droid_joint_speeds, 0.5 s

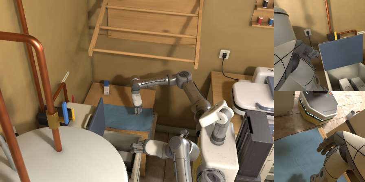R joints 45 84 -51 89 107 -83 -108, 539 -584 115, 21 -29 -93, -45 82 -35, 64, tips 12 10 134, 25 91 136, 7 91 136, -11 92 132. L joints 110 96 -48 134 -83 77 -92, 389 166 555, 34 -40 -85, -94 -12 -32, 104, tips 9 10 133, 25 -112 135, 6 -113 135, -11 -113 131. Torso joints 446. Camera 330 1039 1595, 10 -77 -63, -99 -16 4

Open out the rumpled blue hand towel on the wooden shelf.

[-0.30, 0.28, -0.01, 0.49, -0.22, 0.34, -0.45, 0.38, 0.000, 0.000, 0.000, 0.000, 0.000, 0.000, 0.000, 0.000, 0.000, 0.000, 0.000, 0.000, 0.00, 0.00, 0.00, 0.00, 0.00, 0.00, 0.00, 0.00, 0.000, 0.000, 0.000, 0.000, 0.000, 0.000, 0.000, 0.000, 0.000, 0.000, 0.000, 0.000, 0.000]
